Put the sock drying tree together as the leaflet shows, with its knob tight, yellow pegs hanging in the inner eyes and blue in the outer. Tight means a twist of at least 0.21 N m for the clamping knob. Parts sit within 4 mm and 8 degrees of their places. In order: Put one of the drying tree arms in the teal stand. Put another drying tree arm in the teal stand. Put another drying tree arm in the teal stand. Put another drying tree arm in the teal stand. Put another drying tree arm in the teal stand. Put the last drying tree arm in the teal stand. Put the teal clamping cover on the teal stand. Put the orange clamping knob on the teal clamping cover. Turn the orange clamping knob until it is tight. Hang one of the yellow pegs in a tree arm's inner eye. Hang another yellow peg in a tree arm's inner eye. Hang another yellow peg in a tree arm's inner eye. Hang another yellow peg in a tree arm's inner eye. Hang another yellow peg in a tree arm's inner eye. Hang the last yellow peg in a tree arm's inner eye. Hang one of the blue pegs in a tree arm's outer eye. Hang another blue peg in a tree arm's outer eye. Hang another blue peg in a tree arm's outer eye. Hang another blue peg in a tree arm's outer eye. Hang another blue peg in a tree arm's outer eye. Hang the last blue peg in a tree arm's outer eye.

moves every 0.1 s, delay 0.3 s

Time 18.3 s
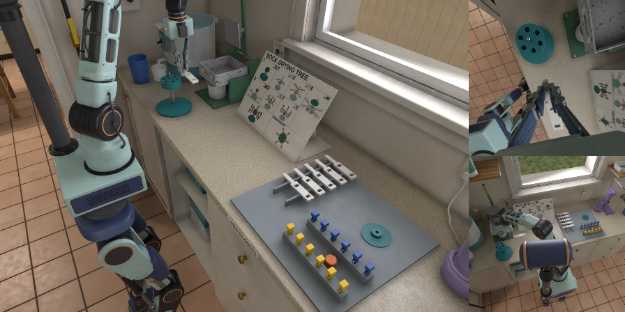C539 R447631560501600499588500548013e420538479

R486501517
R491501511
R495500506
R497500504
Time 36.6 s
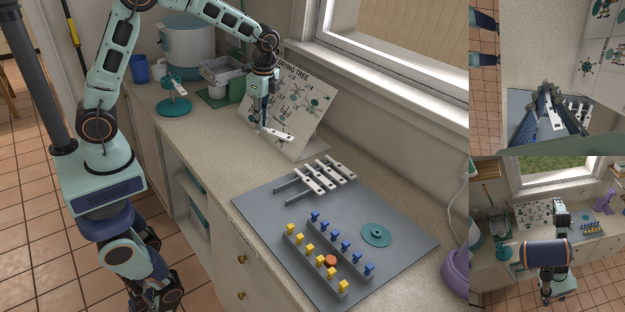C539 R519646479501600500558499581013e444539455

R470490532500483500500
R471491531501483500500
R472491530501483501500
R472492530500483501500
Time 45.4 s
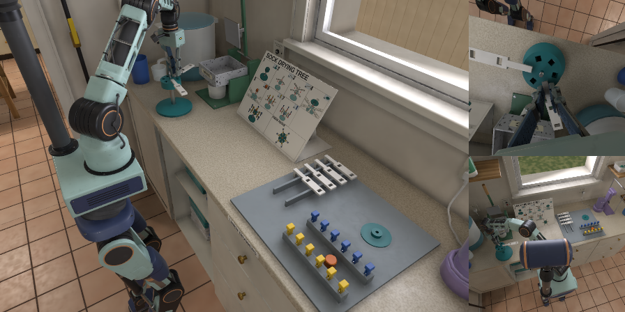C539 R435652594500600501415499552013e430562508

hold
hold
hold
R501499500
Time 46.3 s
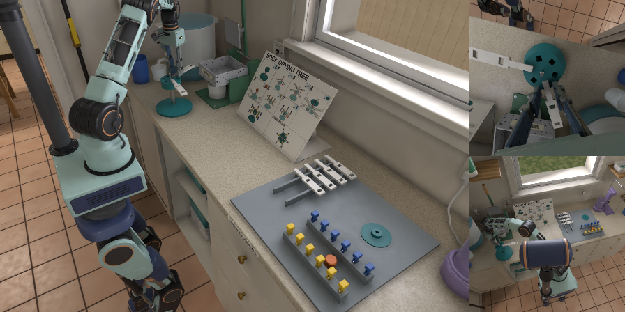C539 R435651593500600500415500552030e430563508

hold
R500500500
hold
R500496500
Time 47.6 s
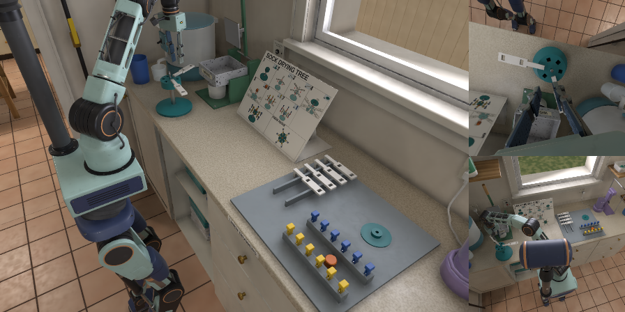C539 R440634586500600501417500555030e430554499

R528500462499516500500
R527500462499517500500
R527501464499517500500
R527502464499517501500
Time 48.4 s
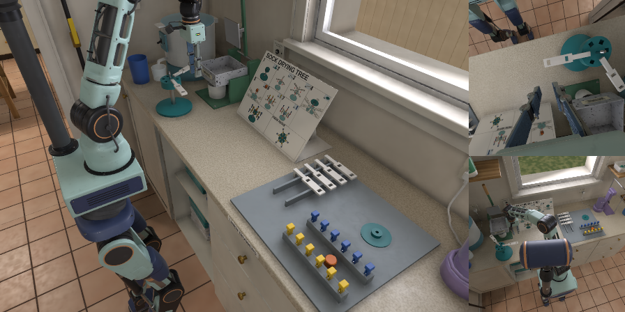C539 R463634553500600501450499587030e431539474

R527504471499517500500
R527504472500517500500
R526505472500517500500
R526505473499517499500
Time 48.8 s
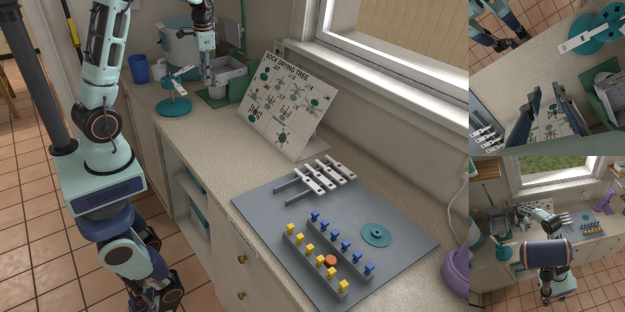C539 R474635538500600501474499597030e430537468

R527506473499517499500
R527506473500517500500
R527506472500517500500
R527506473500517500500
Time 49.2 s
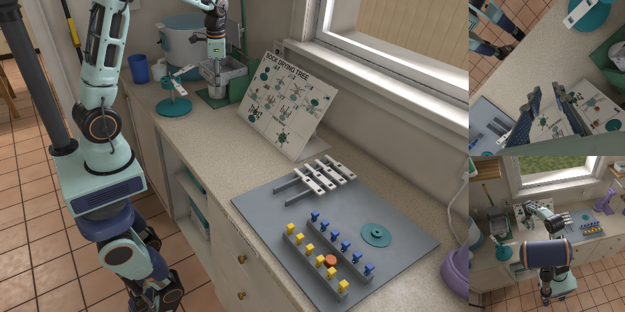C539 R486637526501600501500499600030e431536465

R527507474500517500500
R529507473499517500500
R529507472499517499500
R530507472500517499500
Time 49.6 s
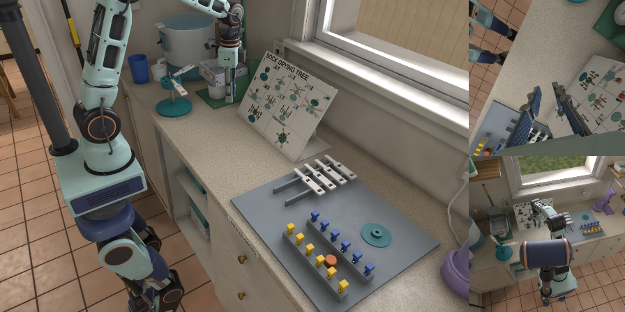C539 R496640515501600501523499597030e434537463

R530506472500517500500
R531507470500517500500
R532509469500517499500
R533508469500516499500
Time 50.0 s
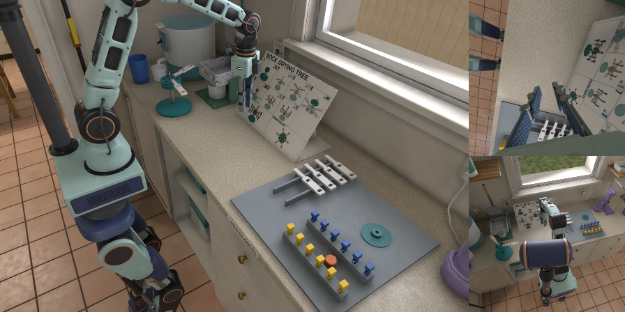C539 R510643501501600500551499586030e440539462

R535508467499516500500
R536508467500515500500
R535508468500514499500
R535508468500513499500
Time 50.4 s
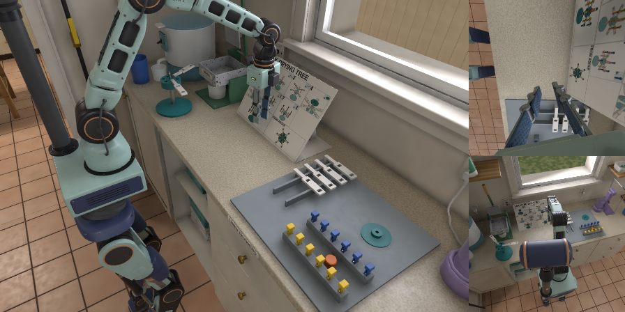C539 R524647487501600500571500570030e448543461

R535512468500510499500e526518490
R533517470e526520488
R528523473
R522530478
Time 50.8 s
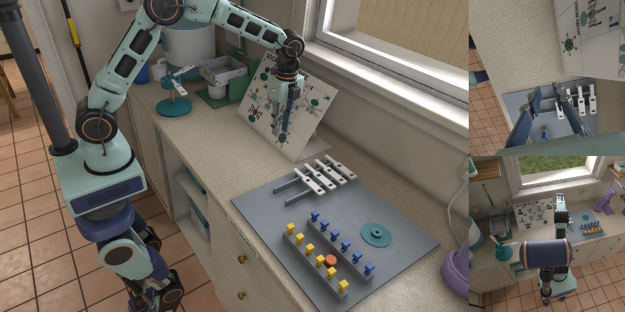C539 R539650473500600500585500553030e459550459

R515533486
R508532493
R503526496
R500518498
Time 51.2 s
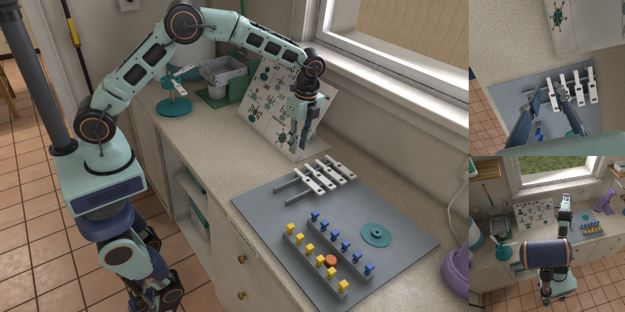C539 R552660461500600500587500550030e470559454

R499511499
R500506501
R500504501
hold
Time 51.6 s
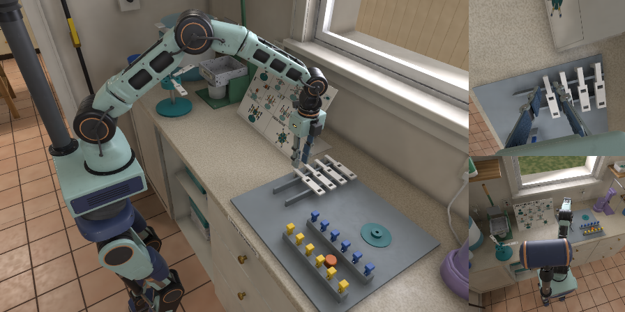C539 R554671459500600500587500550030e474564454

R500501500
hold
hold
R500505500
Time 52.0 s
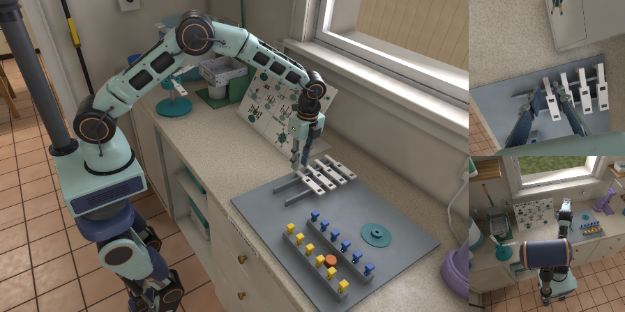C539 R554674459501600500587499550030e475565454

R500510500
R500514501
R500513501500501500500
R500511501
R500508500
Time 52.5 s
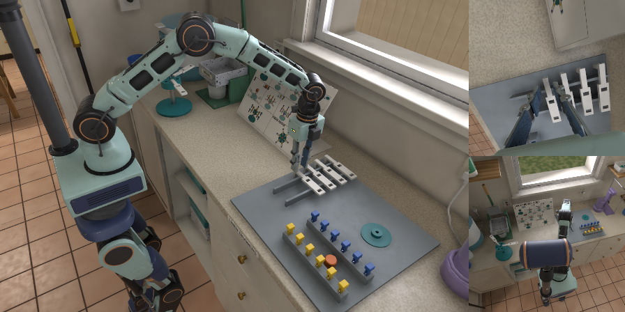C539 R554676459501600500587499550030e476566454

R499505500
R500502500
hold
R500500500
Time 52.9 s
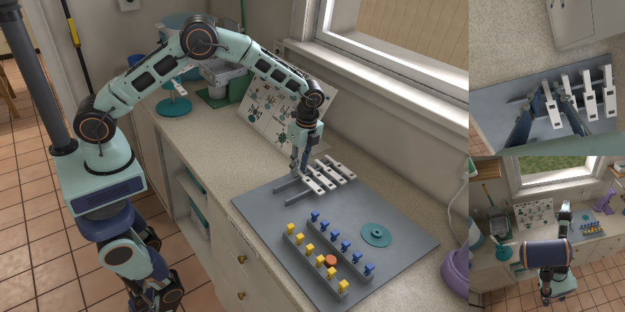C539 R554681459501600500587500549030e477568454

hold
hold
R500500500500500500470
hold
hold
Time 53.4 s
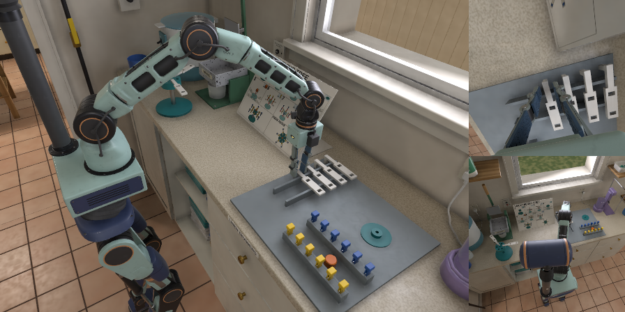C539 R554681459501600500587499549030e477568454

hold
hold
hold
hold
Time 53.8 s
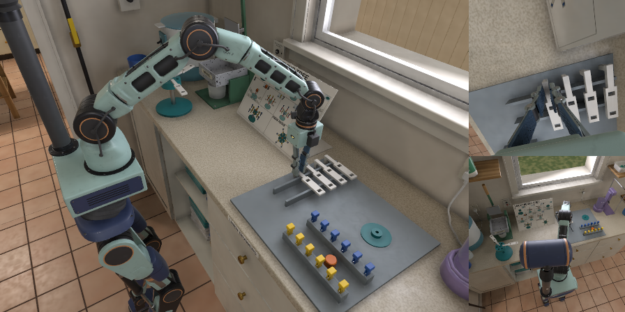C539 R554681459501600500587499549013e477568454

hold
R500494500
R500486500
R500478500
R500472500
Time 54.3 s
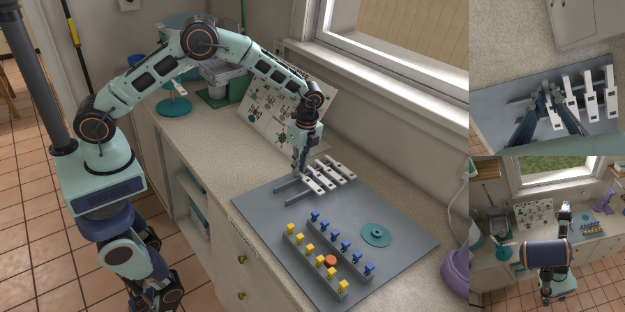C539 R554681459501600500587499549013e477568454

R498466502499499501500
R495463505499497501500
R490464509500491500500
R486468513500485500500
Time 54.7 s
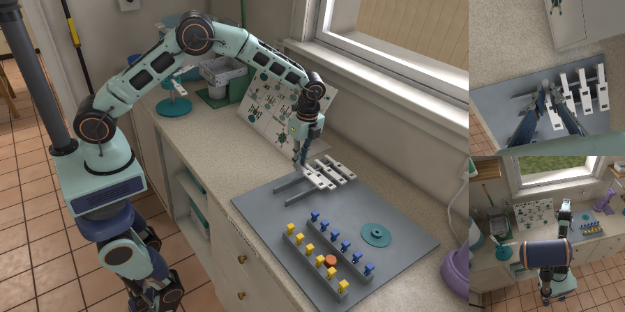C539 R554672459501600500587499549013e474564454

R483475515500483501500
R481481517500483501500
R480486517500483501500
R479489519500483500500
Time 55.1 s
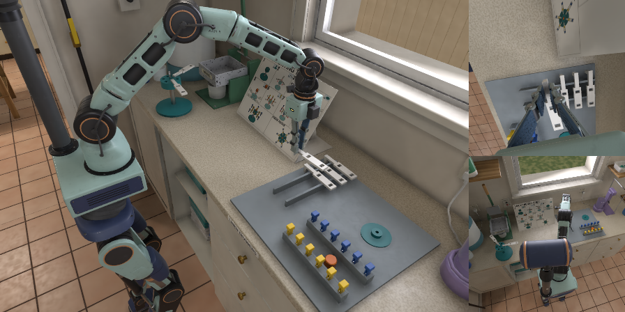C539 R550657463501600499580499560013e467556455

R479492519500483500500
R479493518500483501500
R480494517500483501500
R481494517500483501500
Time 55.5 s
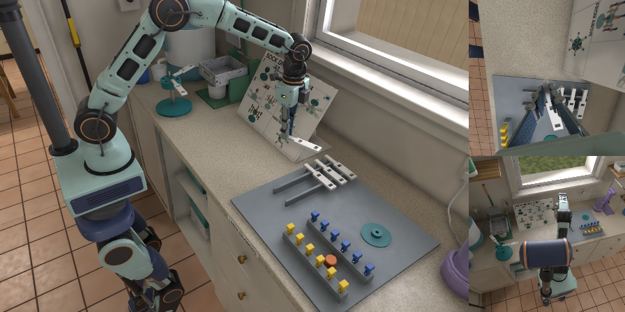C539 R541650471501600500561500579013e460550455

R482494517500483501500
R482494516500483500500
R482494515500483500500
R482494515500483501500
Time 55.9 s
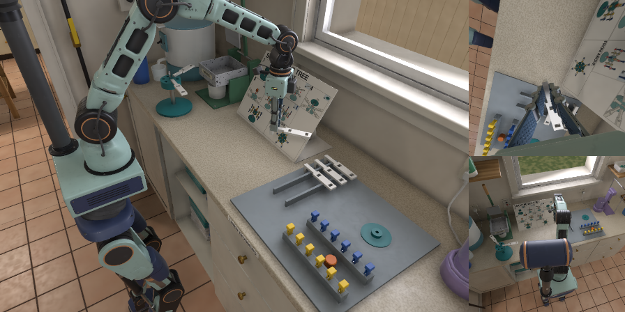C539 R532647479501600500538500592013e454545456

R483495515500483501500
R483496515500482501500
R483495515501483500500
R483494514501483500500
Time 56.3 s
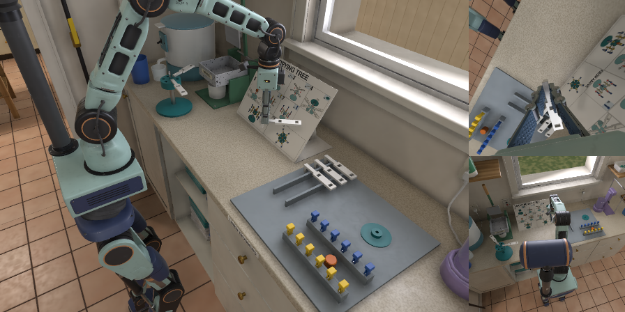C539 R525644486501600500513500599013e448542456

R483495514500483501500
R483495515500483501500
R484496515500483500500
R485495514500483500500
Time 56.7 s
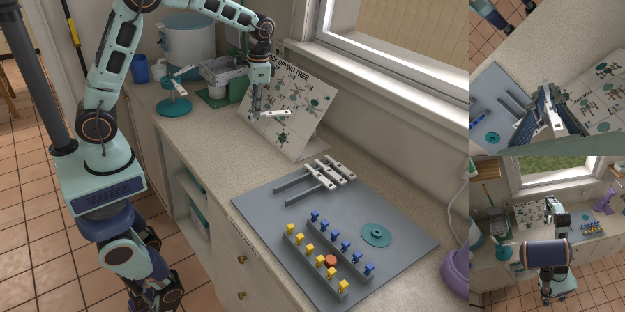C539 R517642492501600501486499599013e444540456

R484495514500483500500
R484495514500483500500
R484495514500483500500
R485495513500483501500
